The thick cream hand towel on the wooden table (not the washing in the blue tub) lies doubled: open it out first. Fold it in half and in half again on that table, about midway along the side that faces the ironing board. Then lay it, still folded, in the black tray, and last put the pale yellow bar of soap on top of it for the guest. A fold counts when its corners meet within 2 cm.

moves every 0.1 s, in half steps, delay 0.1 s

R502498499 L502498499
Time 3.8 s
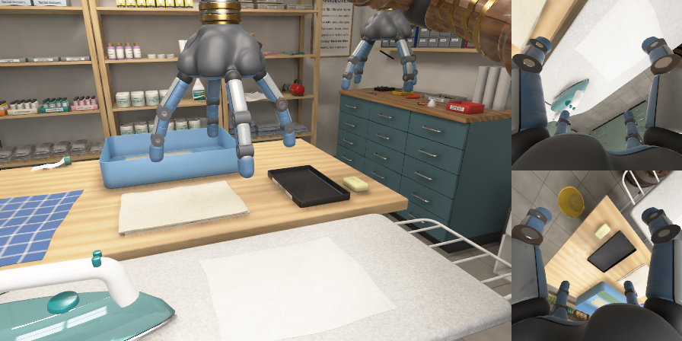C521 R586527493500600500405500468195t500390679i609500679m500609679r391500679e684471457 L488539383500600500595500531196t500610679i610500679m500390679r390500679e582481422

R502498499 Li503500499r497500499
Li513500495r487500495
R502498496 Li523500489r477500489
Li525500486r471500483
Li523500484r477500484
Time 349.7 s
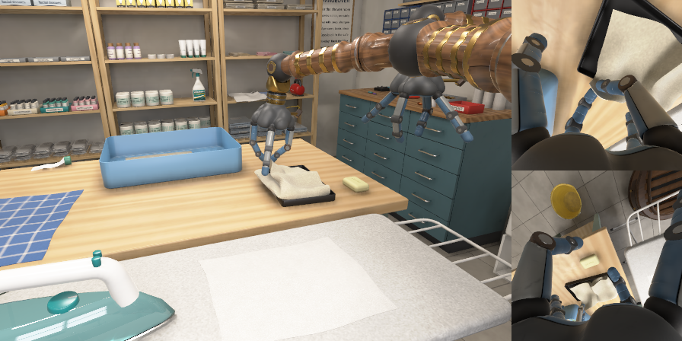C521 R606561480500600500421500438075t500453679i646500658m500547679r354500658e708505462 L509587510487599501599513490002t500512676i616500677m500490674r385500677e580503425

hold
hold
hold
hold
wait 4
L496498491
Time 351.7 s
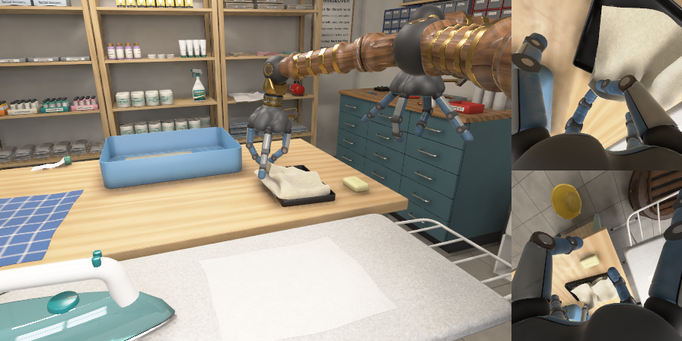C521 R606561480500600500421500438075t500453679i646500658m500547679r354500658e708505462 L506589506487599501599513490002t500512676i616500677m499490674r385500677e582503425

L504518502
L504516502r499500500
L498508501t500494495i508500496m501511492r492500496
L494500499t500510500i517500491m501491500r483500491
L493498498t500520503i523500486m501477504r478500487
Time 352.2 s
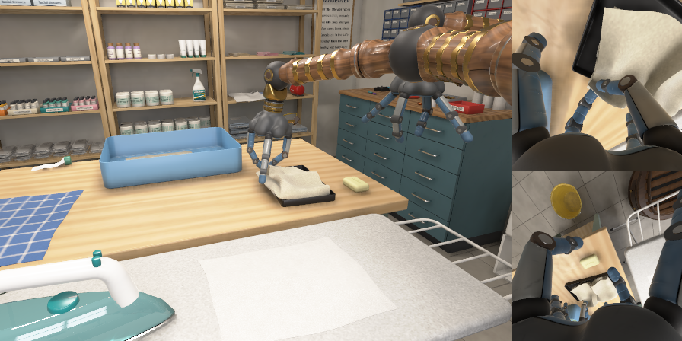C521 R606561480500600500421500438075t500453679i646500658m500547679r354500658e708505462 L506593508487599501599513490003t500512675i619500675m499490674r381500675e581506425

L490498497t500523504i520500487m501474505r482500489
L490498497i515500489r486500490
L490498497t500506501i509500493m500492502r490500492
L490496497e472502499
L492496496i502500498
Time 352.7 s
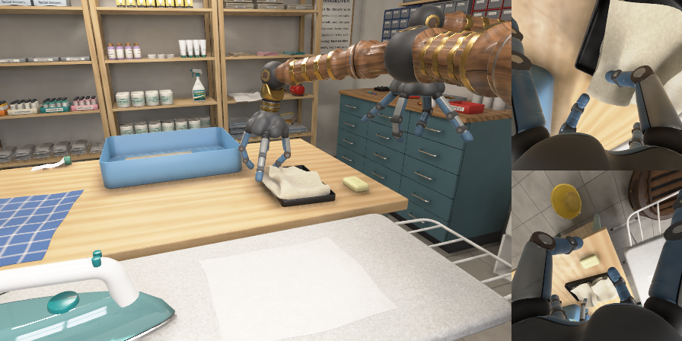C521 R606561480500600500421500438075t500453679i646500658m500547679r354500658e708505462 L504593508487599501599513490051t500535679i645500659m500465679r356500660e578506425

L493496498
L493498498
hold
hold
hold
L499478496t500499500
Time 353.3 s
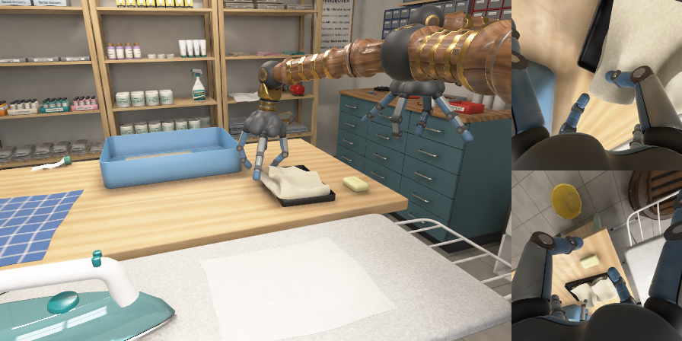C521 R606561480500600500421500438075t500453679i646500658m500547679r354500658e708505462 L502592508487599501599513490051t500535679i646500657m500465679r354500658e576505425

L498458497
L498448497
L498448494
L492452489
L484456482500500497500e479480499
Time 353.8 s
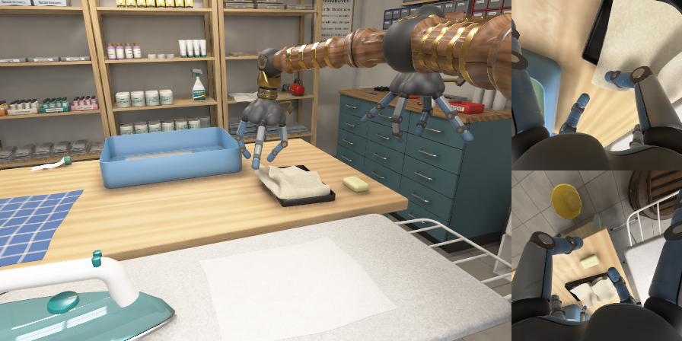C521 R606561480500600500421500438075t500453679i646500658m500547679r354500658e708505462 L502582508487599501599514490050t500534679i646500657m500465679r354500658e577501425

L469462466498500494500e469476496
L454466452498500491500e461478495
L444468442500500490500e454476495
L442468441499500488500e448478491
L445468444498500491500e445482494
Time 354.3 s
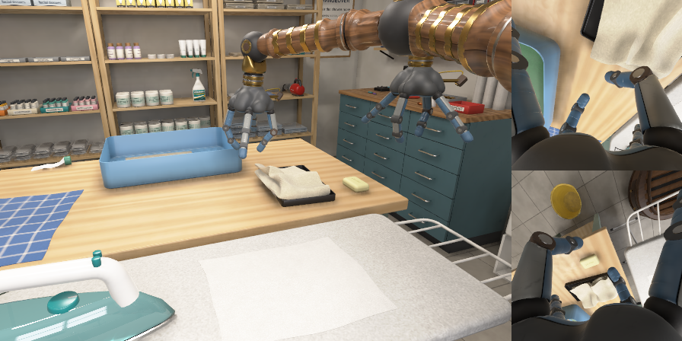C521 R606561480500600500421500438075t500453679i646500658m500547679r354500658e708505462 L492572498492600501599508490050t500534679i646500657m500465679r354500658e573492424

L451472449498500491500
L464480459500500493500
L475486471499498496500
L488490484
L496494495499500498500
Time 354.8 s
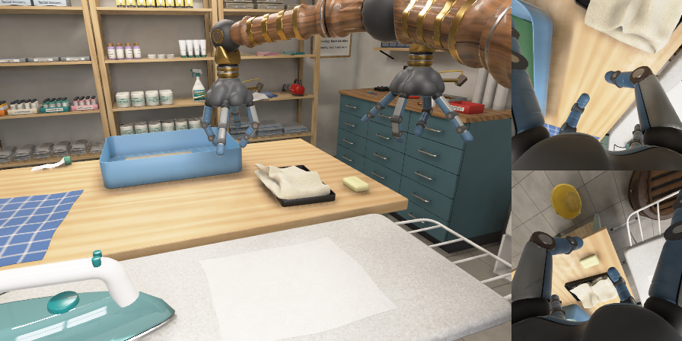C521 R606561480500600500421500438075t500453679i646500658m500547679r354500658e708505462 L480566486500600501600500490050t500534679i646500657m500465679r354500658e564486423

L502498499
hold
hold
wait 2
L502498496
hold
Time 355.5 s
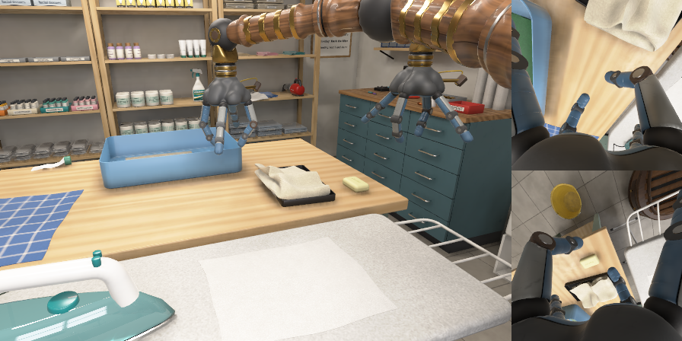C521 R606561480500600500421500438075t500453679i646500658m500547679r354500658e708505462 L480566486500600500600500490050t500534679i646500657m500465679r354500658e563486422

hold
hold
R482510503500506500500 L484496489
R464524509500512500500t500505499i498500502m500492498r501500501 L464492479
R446534515502516499500t500502500i500500499m500498500r500500499 L445492471e448506491
R435540520503520500500t500503499i499500500m500495499r501500500 L435492467e436504488
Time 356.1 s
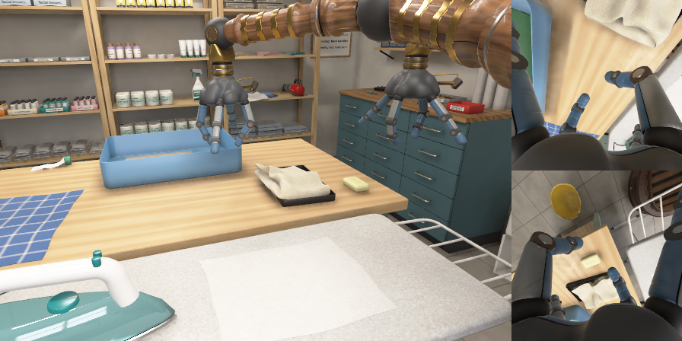C521 R601564481500600499418500443070t500455678i646500658m500544678r354500658e701507463 L475565483500600500600500490050t500534679i646500657m500465679r354500658e558486422

R426548521501524502500t500511496i497500503m500485495r503500502 L428490464e432506484
R423552524501526502500t500501500i503500497m500499500r497500497 L425488461e428510482
R430550520503522500500t500506499i502500498m500492498r497500498 L425488461e426512478
R443548518503518500500t500494503i504500496m500509504r497500498 L428488462
R460548513502514503500r495500496 L438488464
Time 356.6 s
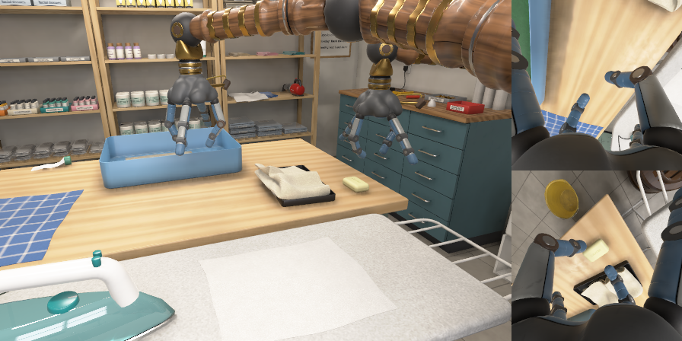C521 R582577487501600499408500460058t500460677i643500660m500537676r360500663e684512463 L456563475501600500600499490050t500534679i646500657m500465679r354500658e544486418

R474548509502510503500r496500496 L447488470
R485542506 L459490476
R491534504501504502500m500501500 L471492482
R497518500 L487496490
R502504499
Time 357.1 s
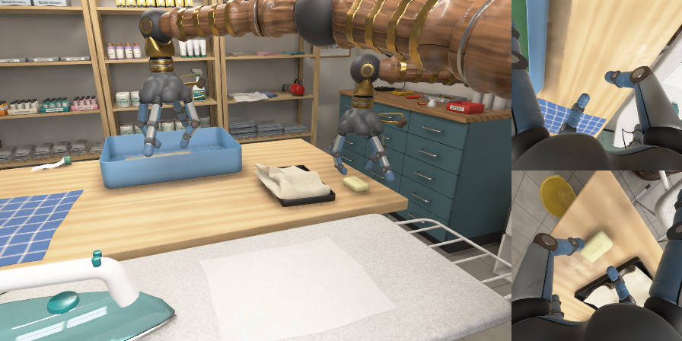C521 R575590490500600499405500469068t500456679i646500658m500544679r355500658e675519461 L442561468501600500600499490050t500534679i646500657m500465679r354500658e531488413

hold
hold
R503512498
R503526498e493510498
R504530499
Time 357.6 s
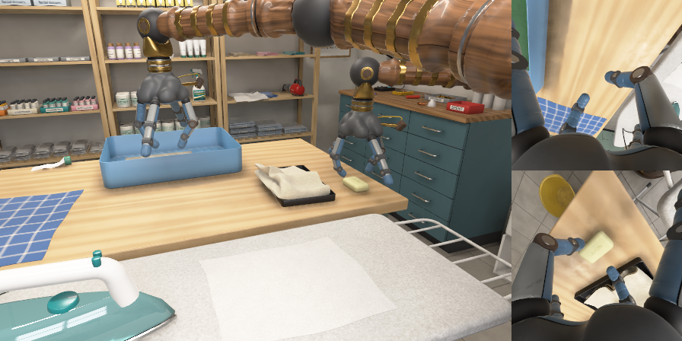C521 R574591490500600500405500469068t500456679i646500657m500544679r354500657e675520461 L441561468501600500600499490050t500534679i646500657m500465679r354500658e531488413

R504528499
R506528498
R506524498
R503514498
hold
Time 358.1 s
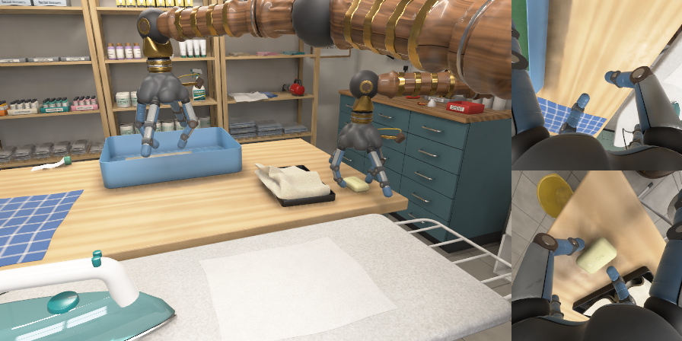C521 R575600491500600500405500469068t500456679i646500657m500544679r354500657e676524461 L441561468501600500600499490050t500534679i646500657m500465679r354500658e531488413

hold
Rt500503500m500497500
Rt500505500m500495500
Rt500505500m500495500
Rt500505500m500495500
Rt500505500m500494500
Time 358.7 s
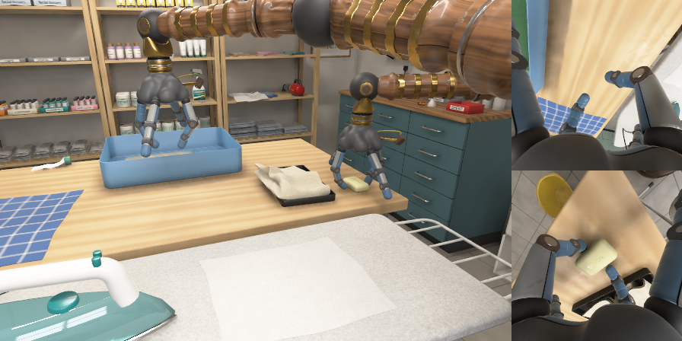C521 R575601490500600500405500469060t500460679i646500657m500540679r354500657e676524461 L441561468501600500600499490050t500534679i646500657m500465679r354500658e531488413

Rt500505500
Rt500505500m500494500
Rt500505500m500494500
Rt500502499m500496498
Rt500507497i496500504m500490495r504500504
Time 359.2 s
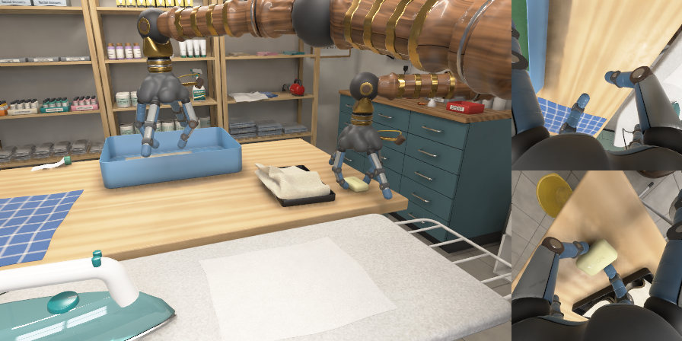C521 R575600490500600500405500469049t500466680i646500657m500534680r354500657e676524461 L441561468501600500600499490050t500534679i646500657m500465679r354500658e531488413

Rt500511494i492500506m500483491r508500506
Rt500513494m500482492
Ri492500506m500482492r508500506
Ri492500506r508500506
Ri492500505r508500505
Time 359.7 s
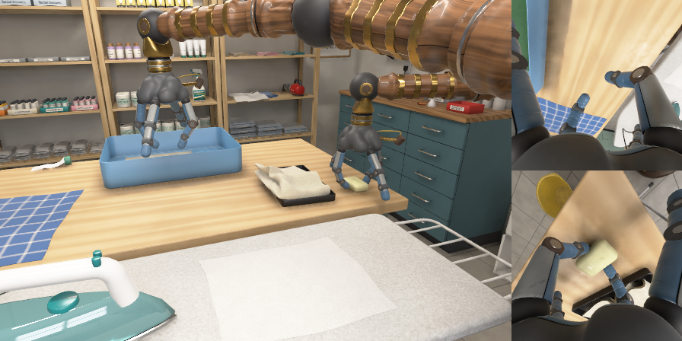C521 R575601490500600500405500469046t500467679i636500665m500533678r364500665e676525461 L441561468501600500600499490050t500534679i646500657m500465679r354500658e531488413

Ri492500505r508500505
Ri492500505r508500505
Ri492500505r508500505
Ri492500505r508500505
Ri491500504r509500504
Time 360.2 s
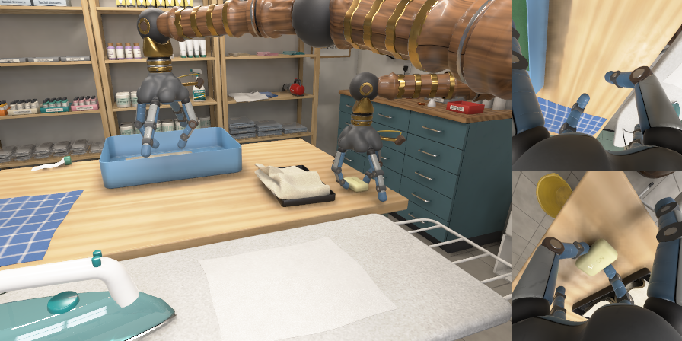C521 R575601490500600500405500469046t500467679i624500673m500533678r375500673e676525461 L441561468501600500600499490050t500534679i646500657m500465679r354500658e531488413

Ri493500504r508500504
hold
hold
R502476499500492500500
R500452500500484500500
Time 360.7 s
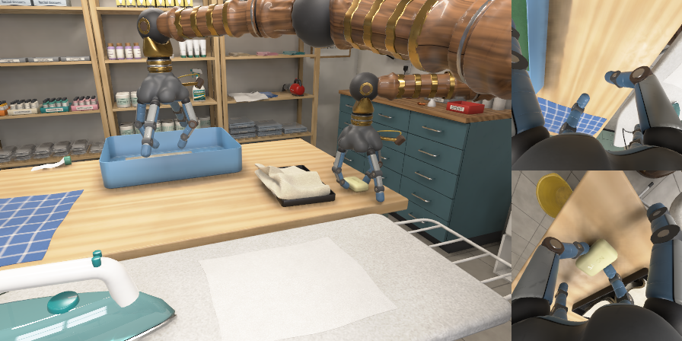C521 R575600490500600500405500468046t500467679i617500677m500533678r384500677e676524461 L441561468501600500600499490050t500534679i646500657m500465679r354500658e531488413

R497436500501480502500e490468503
R496432501501476502500e487464502
R490442503501474502500e480470500
R482458503503472500500e470476497
R475474507504470502500
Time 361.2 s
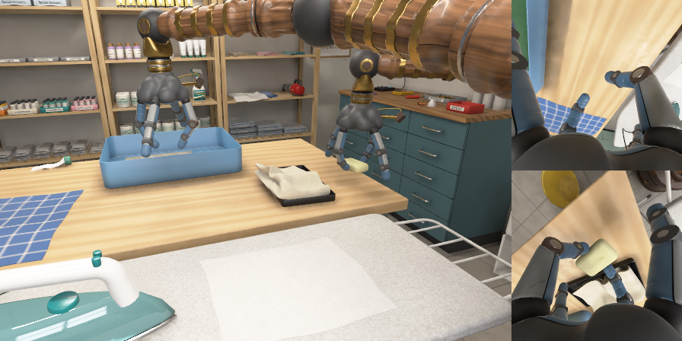C521 R572585491499600501415499448046t500467679i616500677m500533678r385500677e675516461 L441561468501600500600499490050t500534679i646500657m500465679r354500658e531488413

R467486510505468504500
R463492511505466504500
R463492511505466504500
R464492509506466505500
R464492509506466505500
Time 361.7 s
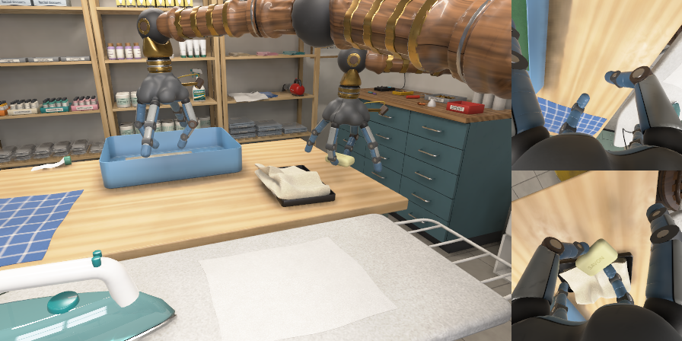C521 R562582495496600504436500423046t500467679i616500677m500533678r385500677e666513460 L441561468501600500600499490050t500534679i646500657m500465679r354500658e531488413

R464492509505466506500e463496491
R463492511505466506500e464492489
R464490509506466505500 Le484504492
R464490509506466505500
R464490509506466505500
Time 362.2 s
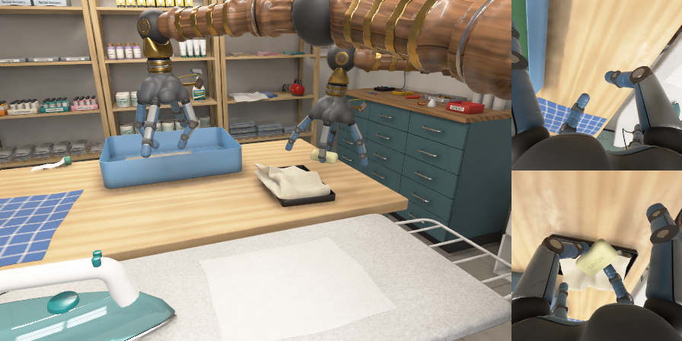C521 R551580498490599506465502406046t500467679i616500677m500533678r385500677e658511458 L441561468501600500600499490050t500534679i646500657m500465679r354500658e531488413

R464492509506466505500
R463492511506466505500
R463492511506466505500 L503496498
R464492509506466505500
R464492509506466505500
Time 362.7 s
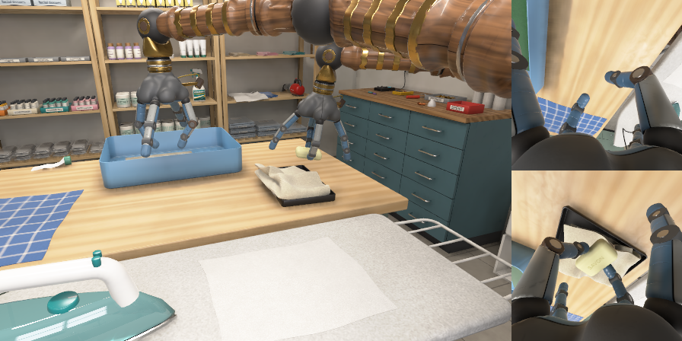C521 R539578501484599506499506400046t500467679i616500677m500533678r385500677e648511454 L441561468501600500600499490050t500534679i646500657m500465679r354500658e531487413

R467494510506468505500
R470498507505472506500
R476512505504480505500
R482526503504486502500
R487536502504490502500
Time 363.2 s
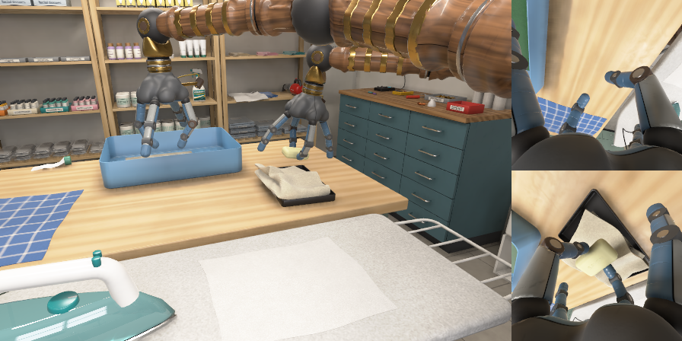C521 R530580504479598504525509404046t500467679i616500677m500533678r385500677e637512448 L441561468501600500600499490050t500534679i646500657m500465679r354500658e531487413

R490540500504492502500
R497536500
R500528497503498500500
R503526498
R505524496
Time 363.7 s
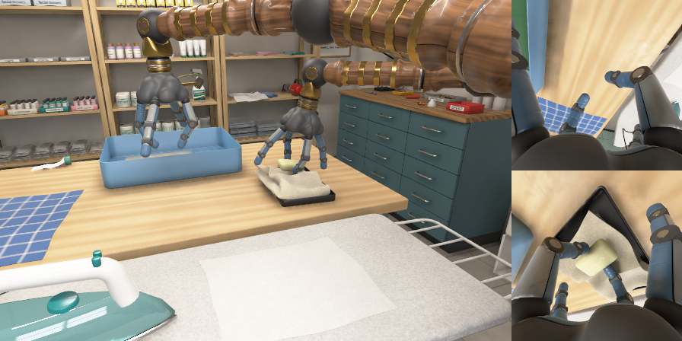C521 R527590505479598505530511405046t500467679i616500677m500533678r385500677e632517444 L441561468501600500600499490050t500534679i646500657m500465679r354500658e531487413

R505512496
hold
hold
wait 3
R505496494
hold
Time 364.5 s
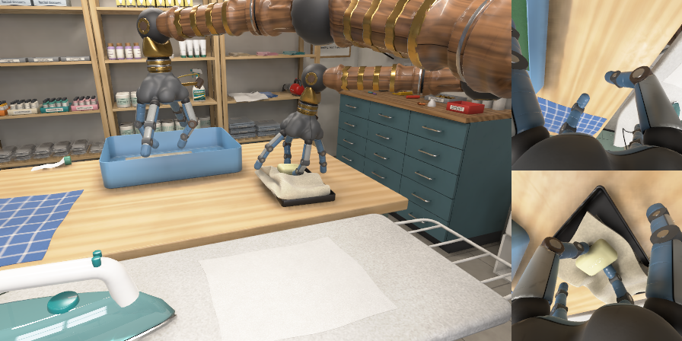C521 R527593505479598505530512405046t500467679i616500677m500533678r385500677e631519444 L441561468501600500600499490050t500534679i646500657m500465679r354500658e531487413

hold
hold
R505500496
R505504496i500500499
Rt500507497i508500496m500489495r492500496
Rt500497499i517500490m500501499r481500489
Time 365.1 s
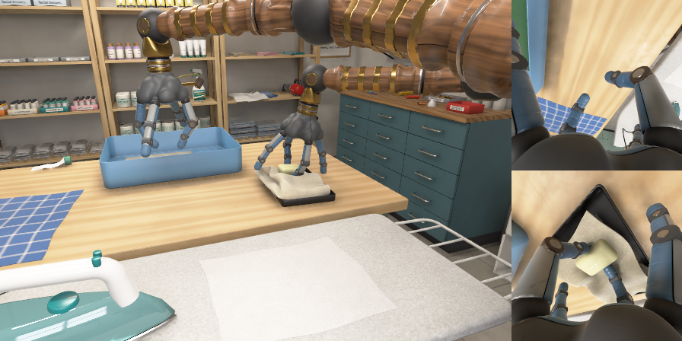C521 R527594505479598505530512405046t500467679i616500677m500533678r385500677e631519444 L441561468501600500600499490050t500534679i646500657m500465679r354500658e531487413

Rt500490500i522500487m500510500r477500486
Rt500490500i519500488m500512501r480500487
Rt500491501i515500488m500511501r486500490
Rt500497501m500505501r491500493
Ri505500496
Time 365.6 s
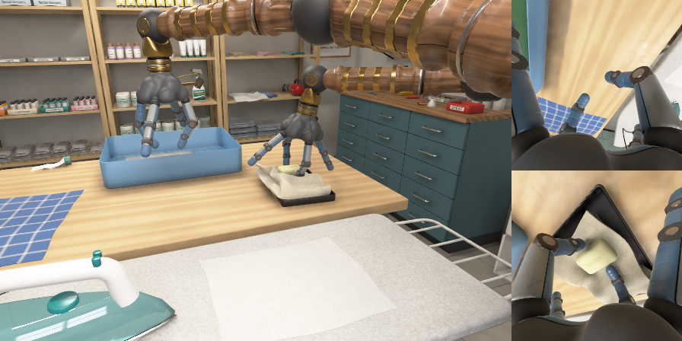C521 R527594505479598505530512405067t500456679i641500662m500543679r359500662e631520444 L441561468501600500600499490050t500534679i646500657m500465679r354500658e531487413

Rt500501500i503500497
R505496496i503500497
Ri505500496
Ri503500497
Ri503500497
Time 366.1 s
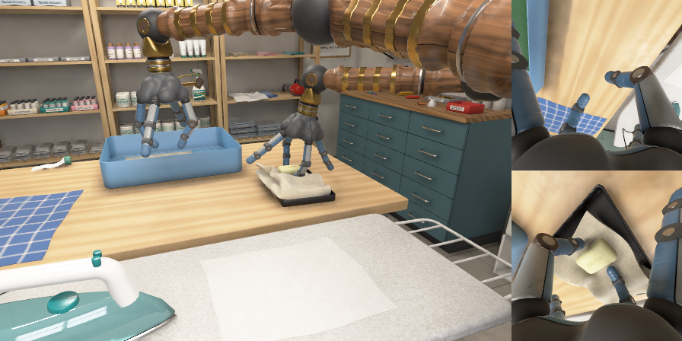C521 R527594505479598505530512405068t500456679i640500663m500544679r354500658e631519444 L441561468501600500600499490050t500534679i646500657m500465679r354500658e531487413

Ri505500496
R505492496i503500497
R506476495i506500495e494484495
R509456496i505500496
R510442497
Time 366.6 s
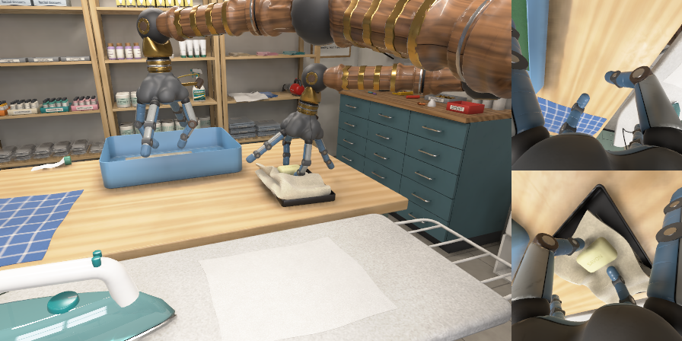C521 R528592505478598505530512405068t500456679i641500662m500544679r354500658e632518445 L441561468501600500600499490050t500534679i646500657m500465679r354500658e531487413

R510442493
R512442493
R515444494
R526452488499502498500
R541460484498504497500e529480518
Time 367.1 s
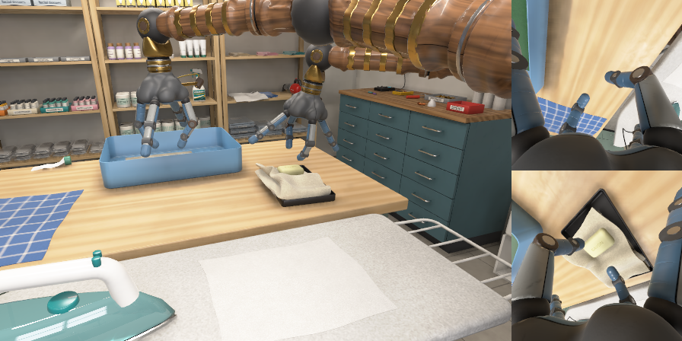C521 R530576504478597506530512405068t500456679i644500659m500544679r354500658e639510450 L441561468501600500600499490050t500534679i646500657m500465679r354500658e531487413

R563466477495508494500
R581468471496510491500
R592468466496512491500
R596470465493512490500e572488526
R596470465492512489500e563484520
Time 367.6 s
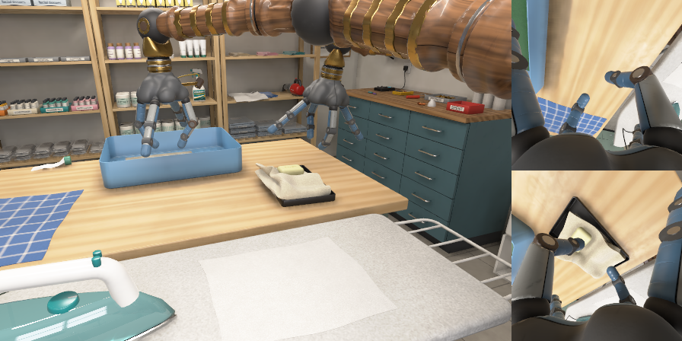C521 R547567497484599506522509403068t500456679i644500659m500544679r354500658e657506458 L441561468501600500600499490050t500534679i646500657m500465679r354500658e531487413

R595470466493512488500e562484516
R593468464493512488500e560484512
R592472466493512488500e557490509
R583476470494510489500e548488507
R571478474493508490500
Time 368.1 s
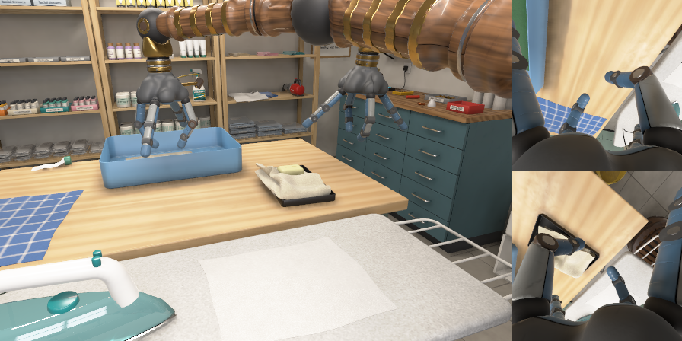C521 R573559488494600503511504401068t500456679i644500659m500544679r354500658e679501462 L441561468501600500600499490050t500534679i646500657m500465679r354500658e530487413

R554484479494506492500
R539488485496504495500
R521492491498502497500
hold
hold
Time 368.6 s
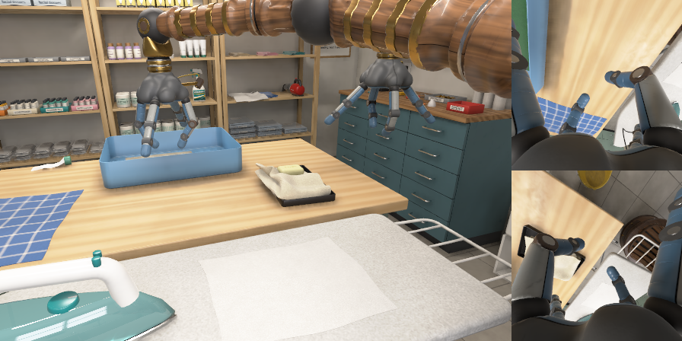C521 R586556483499600500506501400068t500456679i644500659m500544679r354500658e689499463 L441561468501600500600499490050t500534679i646500657m500465679r354500658e530487413

hold
hold
hold
hold
R503500500
hold
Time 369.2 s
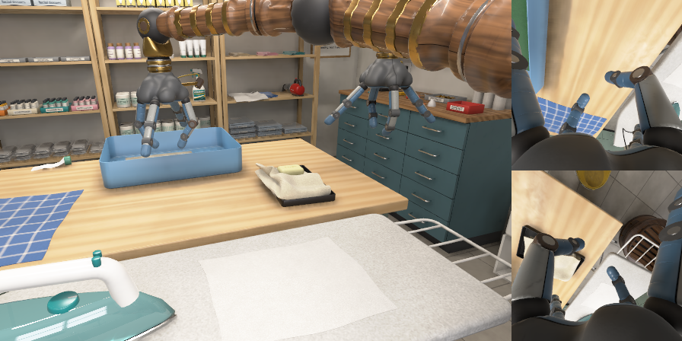C521 R586556483500600500506500400068t500456679i644500659m500544679r354500658e688499463 L441561468501600500600499490050t500534679i646500657m500465679r354500658e530487413

hold
hold
hold
hold
hold
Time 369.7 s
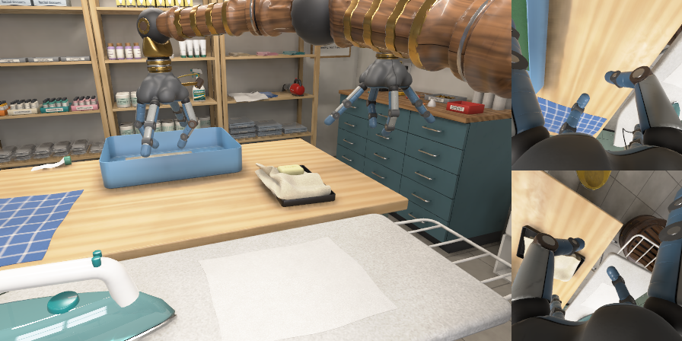C521 R586556484500600500506500400068t500456679i644500659m500544679r354500658e688499463 L441561468501600500600499490050t500534679i646500657m500465679r354500658e530487413

hold
hold
hold
hold
hold
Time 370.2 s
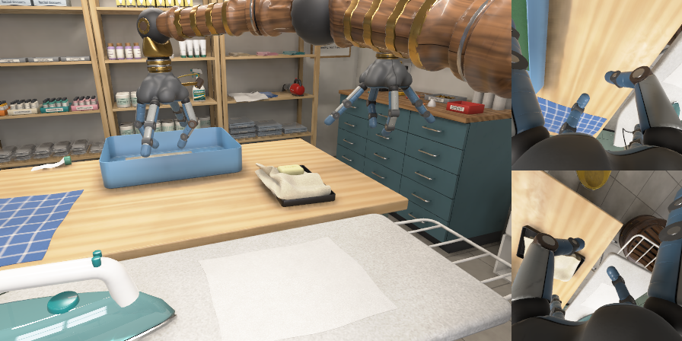C521 R586556484500600500506500400068t500456679i644500659m500544679r354500658e688499463 L441561468501600500600499490050t500534679i646500657m500465679r354500658e530487413

done
